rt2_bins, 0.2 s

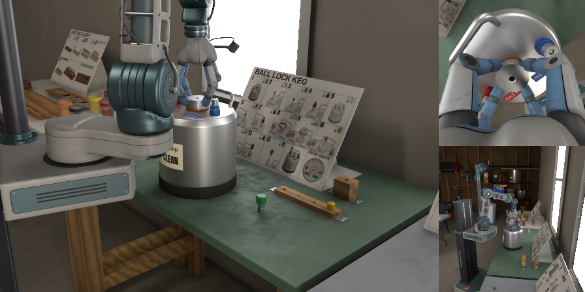R 384 124 246, 0 0 -100, -96 -28 0, 53, tips 0 -36 157, 37 0 157, 0 36 157, -35 0 157. Base. Camera -64 -1020 554, 39 86 -34, 91 -41 1

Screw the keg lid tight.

0 128 128 128 128 128 41 195 128 128 128 128 128 128 128 128 128 128 128 128 128 128 128
